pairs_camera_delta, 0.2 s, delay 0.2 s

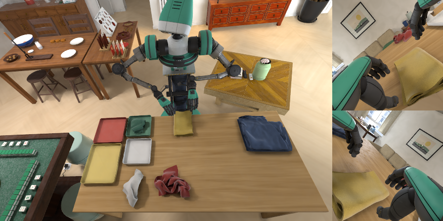R 42 12 1262, 37 82 43, 48 23 -85, 56, tips 15 11 124, 21 83 125, 4 83 125, -13 83 121, -27 85 109. L 198 -28 1288, 7 90 44, 7 -44 89, 56, tips 15 -11 124, 21 -82 125, 4 -82 125, -12 -83 121, -28 -84 109. Base. Camera 1108, -9 -61 -79

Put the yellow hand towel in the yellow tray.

R: position x=+7 y=-21 z=+35 rotation rx=-7.8 ry=+7.7 rz=+1.0 grip=-1 thumb thumb_x=+0 thumb_y=+0 thumb_z=+0 index index_x=+0 index_y=+0 index_z=+0 ring ring_x=+0 ring_y=+0 ring_z=+0 little little_x=+0 little_y=+0 little_z=+0 | L: position x=-3 y=-4 z=+19 rotation rx=-9.5 ry=+6.4 rz=+11.7 thumb thumb_x=+0 thumb_y=+0 thumb_z=+0 index index_x=+0 index_y=+0 index_z=+0 ring ring_x=+0 ring_y=+0 ring_z=+0 little little_x=+0 little_y=+0 little_z=+0 | base forward=+0 left=+0 turn_left=+0.0
